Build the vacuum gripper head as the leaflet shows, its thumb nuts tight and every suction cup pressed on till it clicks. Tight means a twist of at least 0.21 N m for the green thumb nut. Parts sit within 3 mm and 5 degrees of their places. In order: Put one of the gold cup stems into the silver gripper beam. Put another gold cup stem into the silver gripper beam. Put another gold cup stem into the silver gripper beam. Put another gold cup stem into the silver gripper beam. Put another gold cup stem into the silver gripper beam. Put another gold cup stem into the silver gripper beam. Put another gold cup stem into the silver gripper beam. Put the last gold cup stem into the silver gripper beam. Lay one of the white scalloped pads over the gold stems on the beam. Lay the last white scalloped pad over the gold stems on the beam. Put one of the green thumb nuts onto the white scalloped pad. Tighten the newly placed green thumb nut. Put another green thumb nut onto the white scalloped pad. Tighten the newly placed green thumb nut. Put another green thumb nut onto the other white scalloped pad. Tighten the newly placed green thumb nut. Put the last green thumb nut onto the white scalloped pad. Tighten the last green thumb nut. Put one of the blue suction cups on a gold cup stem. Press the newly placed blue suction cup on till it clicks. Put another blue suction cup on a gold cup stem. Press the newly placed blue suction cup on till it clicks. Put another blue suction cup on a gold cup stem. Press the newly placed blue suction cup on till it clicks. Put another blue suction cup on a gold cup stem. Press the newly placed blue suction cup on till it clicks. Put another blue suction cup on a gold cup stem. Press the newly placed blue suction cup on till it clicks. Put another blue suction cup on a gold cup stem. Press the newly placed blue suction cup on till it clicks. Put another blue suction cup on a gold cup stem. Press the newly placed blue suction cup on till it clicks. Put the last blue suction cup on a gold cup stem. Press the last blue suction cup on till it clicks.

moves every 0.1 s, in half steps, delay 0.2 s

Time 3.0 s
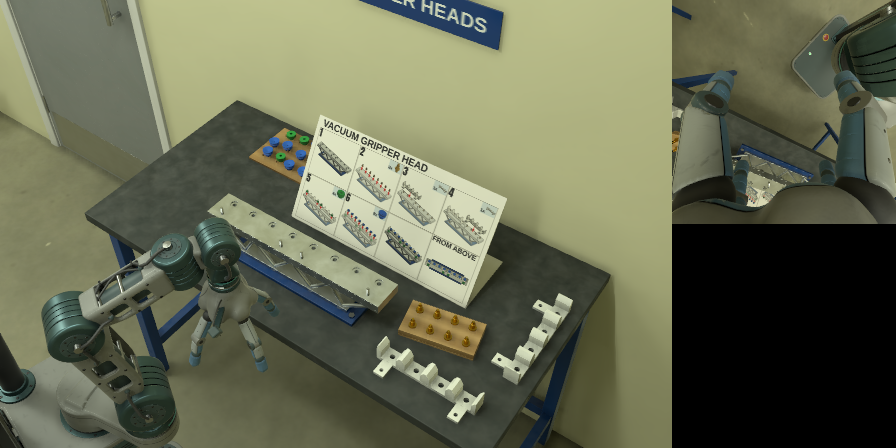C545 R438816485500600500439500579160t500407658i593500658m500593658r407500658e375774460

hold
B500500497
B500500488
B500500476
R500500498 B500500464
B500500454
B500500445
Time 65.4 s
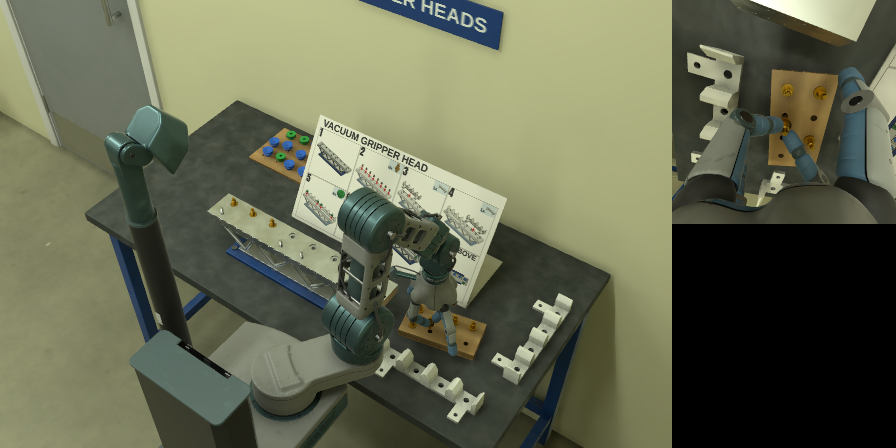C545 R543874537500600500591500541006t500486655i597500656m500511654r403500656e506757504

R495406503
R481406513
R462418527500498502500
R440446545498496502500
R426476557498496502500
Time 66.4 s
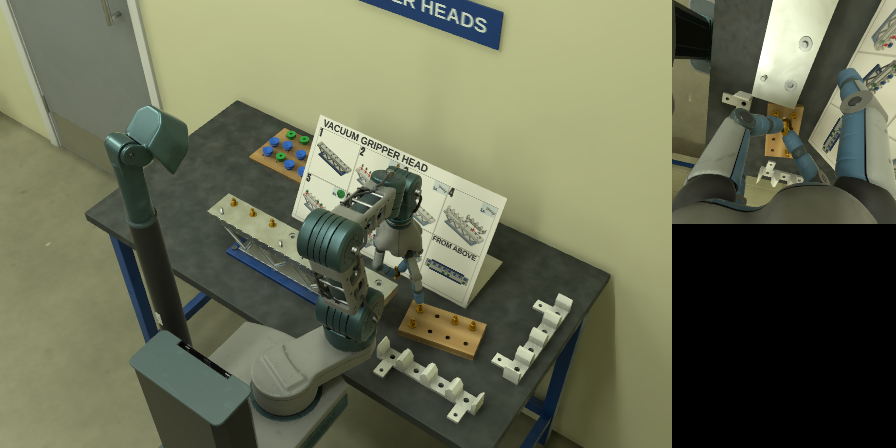C545 R521846553500600500590500544006t500486655i597500656m500511654r403500656e488758493

R417500561
R416500563502496500500e497496538
R416500563502496500500e496496542
R419502560502496502500
R419500562502496502500
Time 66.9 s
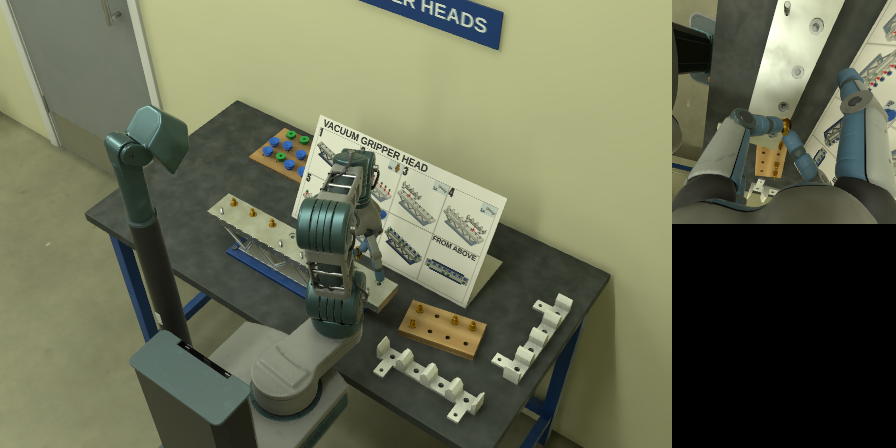C545 R499846569501600500588500548006t500486655i597500656m500511654r403500656e485758501

R419498562502496500500
R419498560500494500500
R419498560
R419500560502496500500
R424500557502496500500
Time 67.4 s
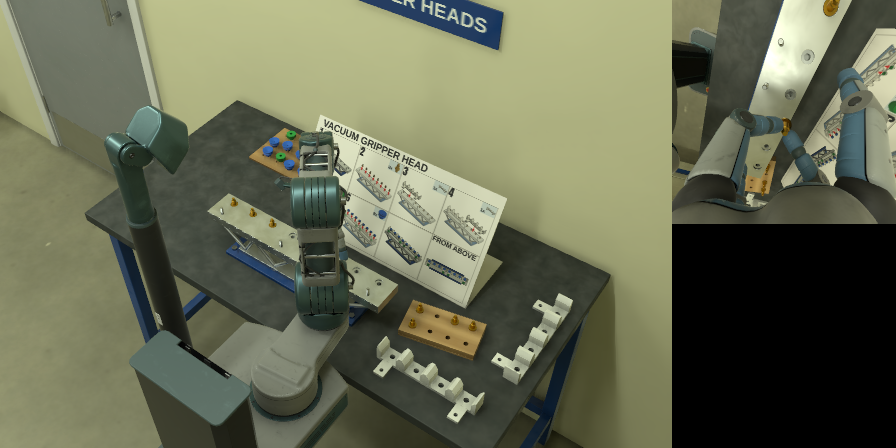C545 R478846585500600499586500551006t500486655i597500656m500511654r403500656e481757516

R431504550502496500500
R450520535
R472534521
R490540508
R498536502
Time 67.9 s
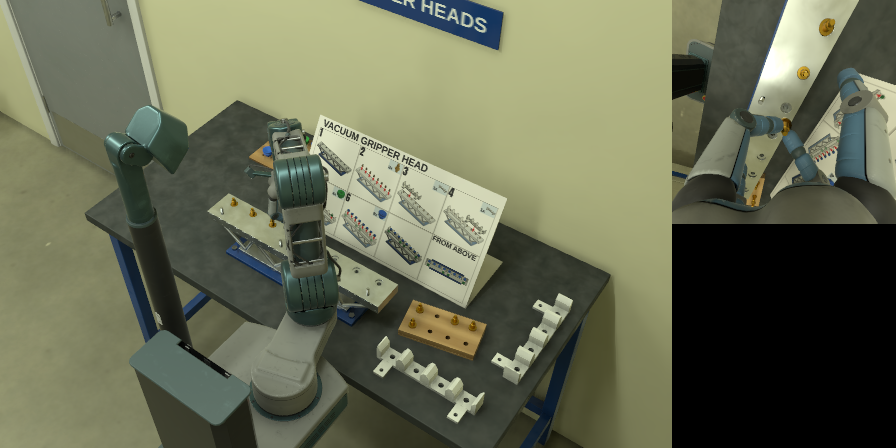C545 R461849598501600500585500553006t500486655i597500656m500511654r403500656e473757531

R500522500
R500508500
hold
hold
hold
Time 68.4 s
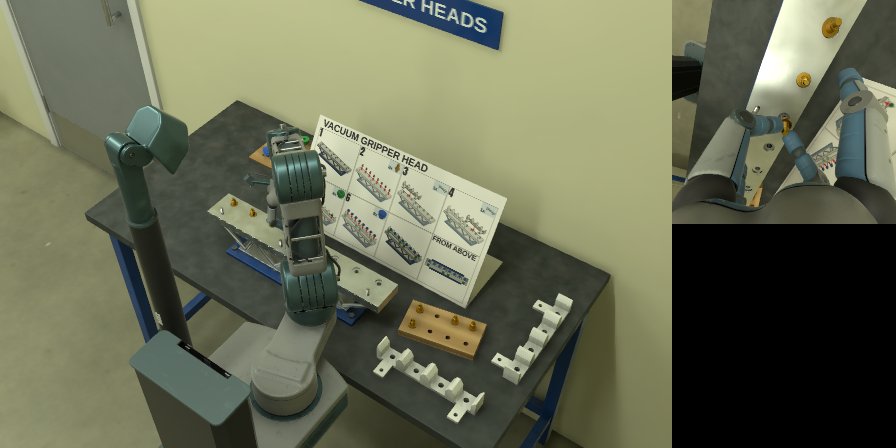C545 R460855599500600500585500553006t500486655i597500656m500511654r403500656e472758535

R502504498
R503508496
R503510496
R502508498
R502508500
R500506500
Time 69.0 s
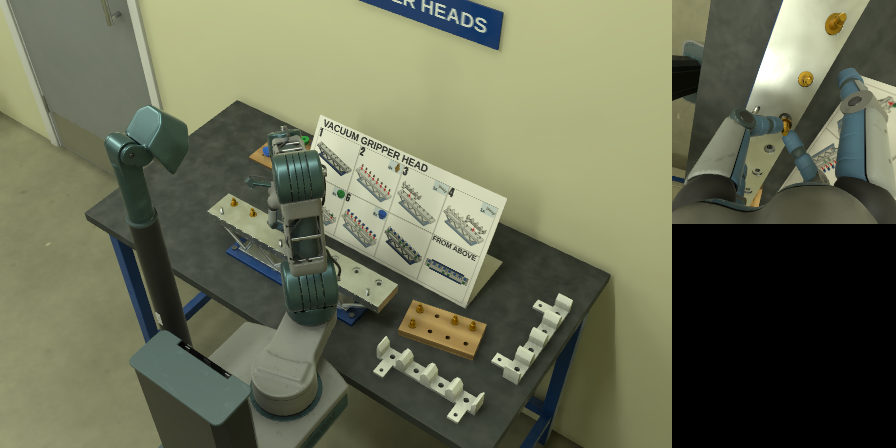C545 R460857598500600500585500553006t500486655i597500656m500511654r403500656e472758535

R500506500
R500506500
R500508500
R500506498
R500504498
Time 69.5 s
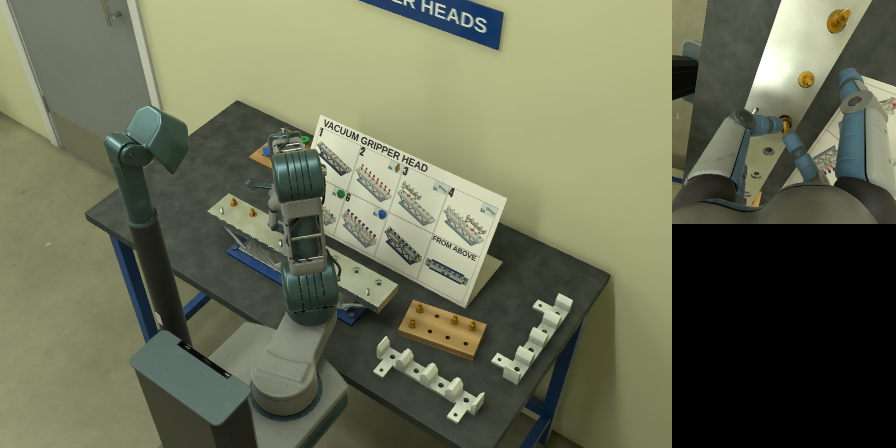C545 R460858598500600500585500553006t500486655i597500656m500511654r403500656e472758536

hold
hold
hold
R500502500
R500506500
R500508500
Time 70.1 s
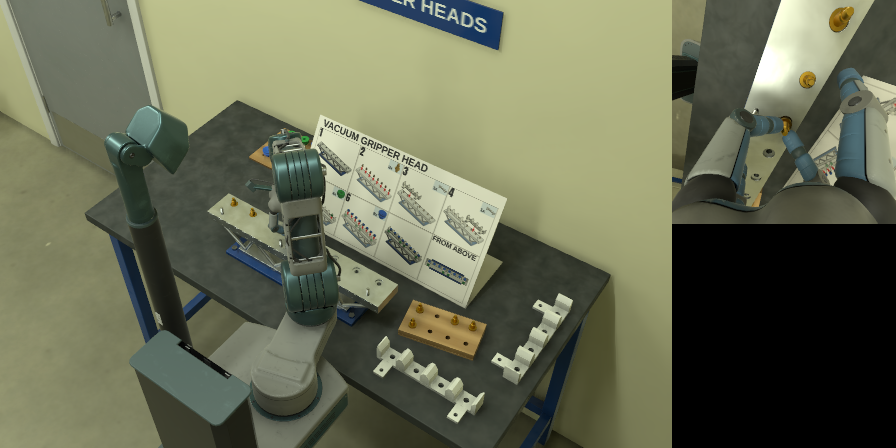C545 R460859598500600500585500553006t500486655i597500656m500511654r403500656e472758536

R500508502
hold
R500502500
hold
hold
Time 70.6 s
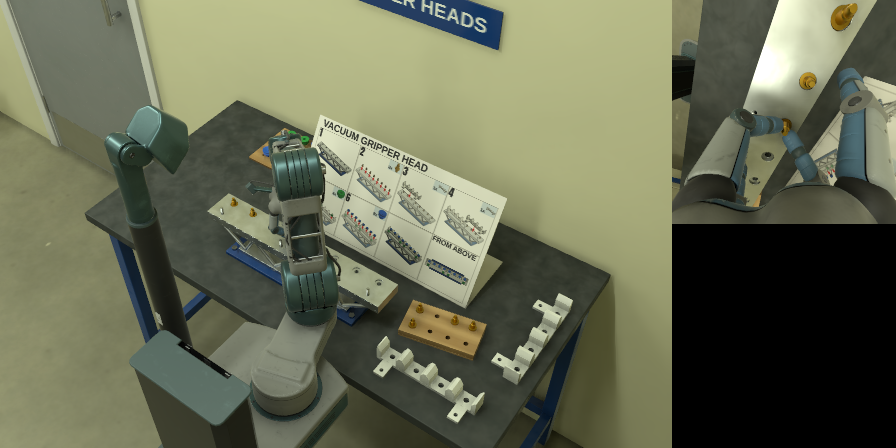C545 R460861598500600500585500553006t500486655i597500656m500511654r403500656e471758537

hold
Rt500504498m500495497
Rt500500501m500499500
Rt500498500m500502500
Rt500498500m500502500
hold
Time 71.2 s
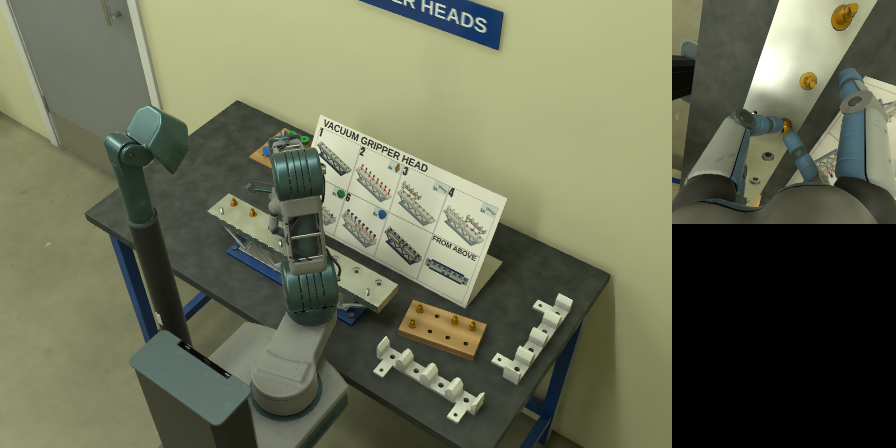C545 R460861598500600500585500553008t500485656i597500656m500512655r403500656e471758537

Rt500499500i502500499m500502500r498500499
Ri505500498m500503500r495500498
Rt500498501i515500492m500505502r484500492
Rt500497501i517500490m500506502r484500491
Rt500497502i514500491r486500491
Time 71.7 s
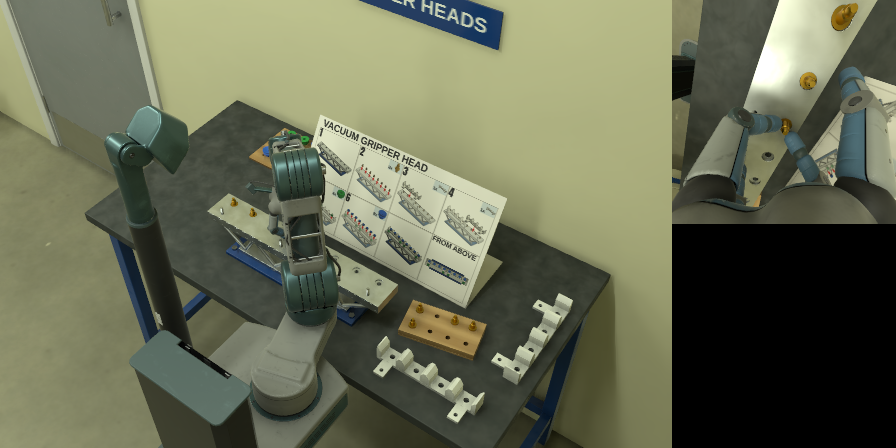C545 R460861598500600500585500553013t500483655i600500655m500515654r400500654e471758537

Rt500497502i509500493m500504502r491500493
R500496500t500498501i508500494r494500495
R500482500i506500495r494500495
R500462500i506500495r494500494
R503446496i505500496
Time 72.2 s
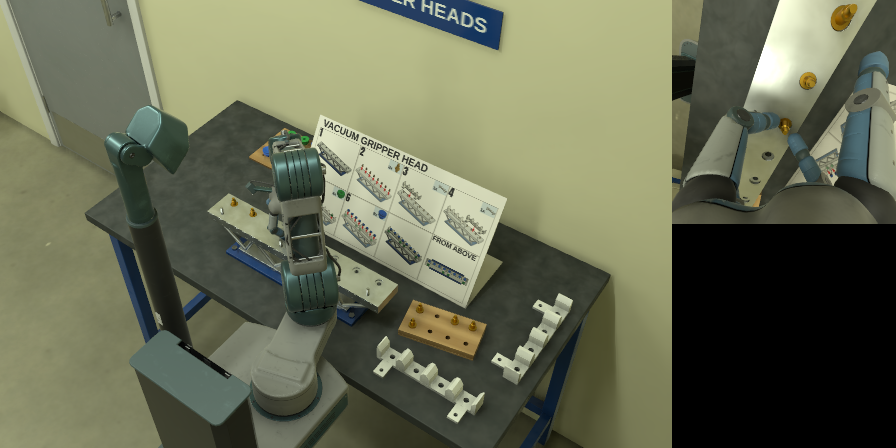C545 R460860598500600500585500553023t500479658i618500643m500521657r382500643e471758537

R512440492r497500497
R543456478
R575480460498504502500t500499500m500501500
R591494448
R594498447500506500500
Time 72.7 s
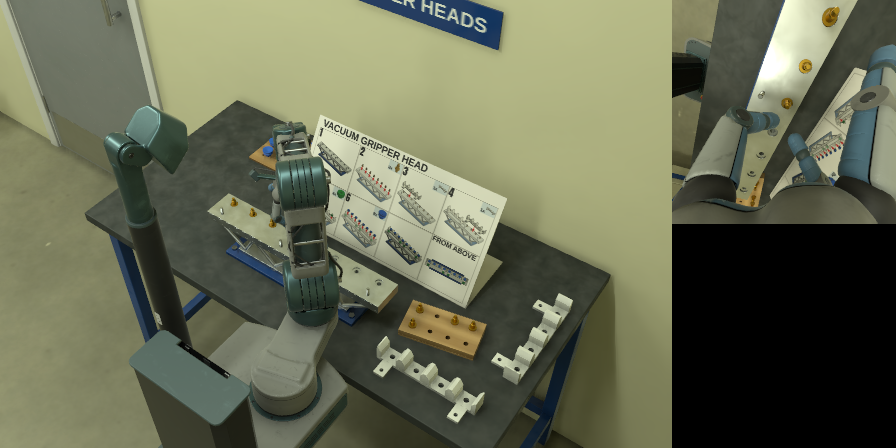C545 R466848595500600501585499553024t500479657i624500639m500521658r376500638e474757529

R591498448
R591500448498506500500
R591500448498506500500
R591500448e528502459
R592500446500504498500e528502461
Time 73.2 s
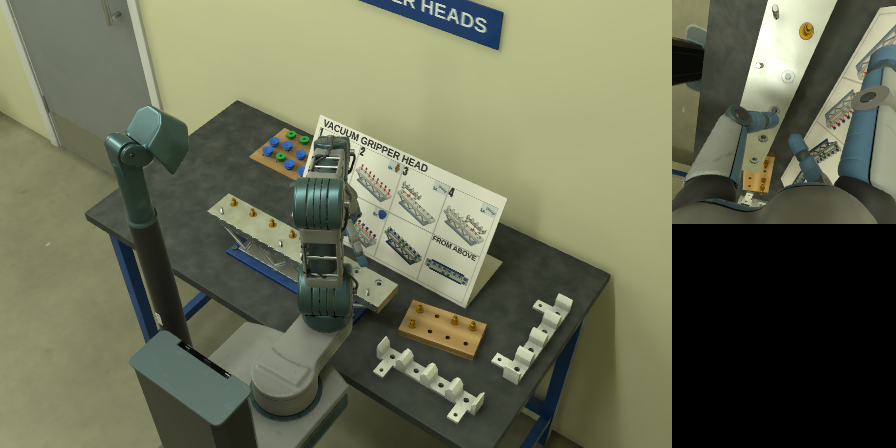C545 R490848581499600500587500549025t500478657i624500639m500522658r376500638e482757515

R594500447500506500500t500499500m500501500
R591500448498506500500
R589500448498504500500
R591500448500504498500
R591504448500506498500m500501500
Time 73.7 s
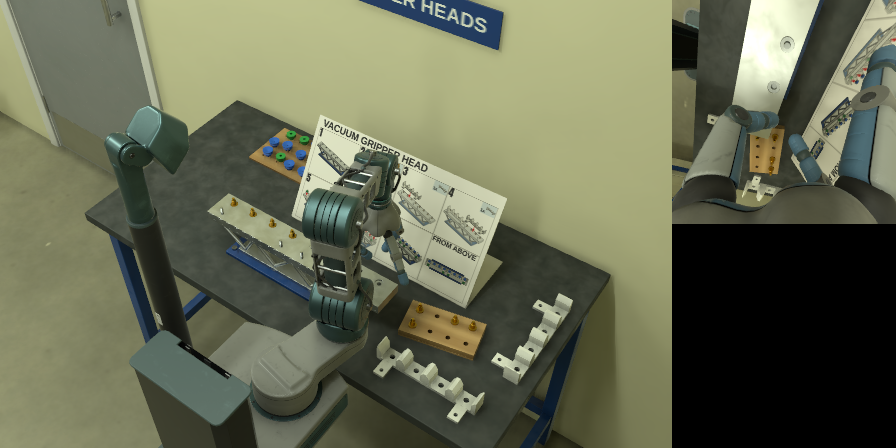C545 R514848567499600500589501546027t500477657i624500639m500523658r376500638e489757506

R585520451498506498500
R575540458498506500500
R553564469
R530580481
R510586492
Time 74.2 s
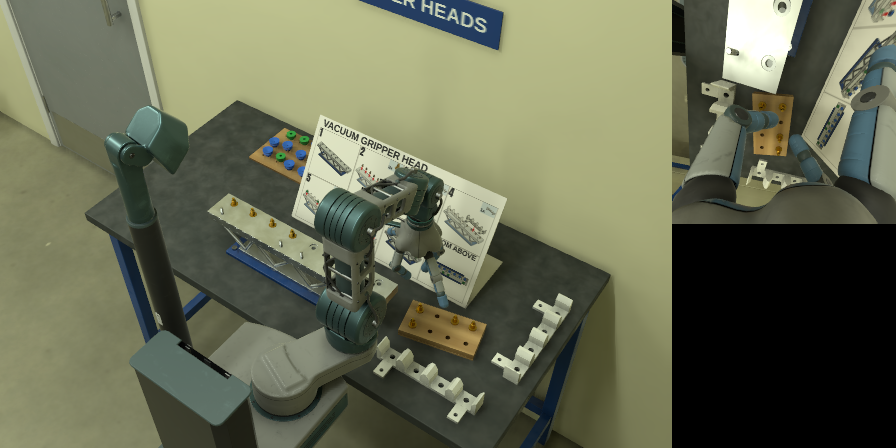C545 R536854555499600500591501541028t500477657i624500639m500524658r376500638e496757504

R502584498
R498570500
R498552500t500501499m500498499
R498538500t500501500m500499500
R498532500m500498500
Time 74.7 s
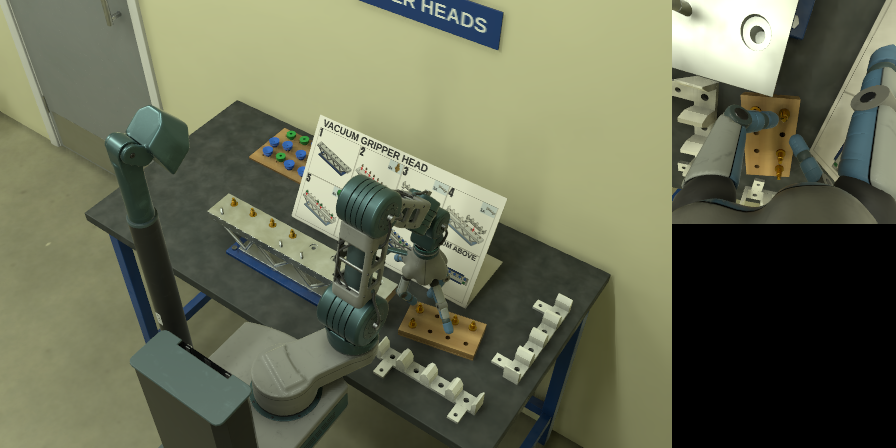C545 R539874553499600499591501541028t500477657i624500639m500524658r376500638e505758514

R500530502t500503499i499500501m500494498r502500502
R498526502t500501500i500500499m500499500r499500500
R498516500
Rt500499501i501500499r499500499
R500500500
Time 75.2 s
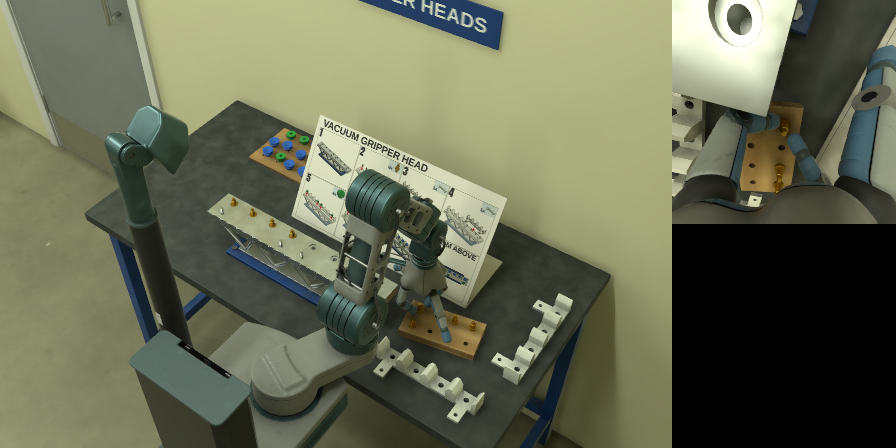C545 R538882553499600499591501541022t500479657i623500639m500520657r376500638e510760519

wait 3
Rt500501500m500499500
Rt500504498i498500502m500495498r502500502
R500500502t500505500i499500500m500496500r500500501
Rt500505500i500500499m500496500
Ri501500499m500497501r499500499
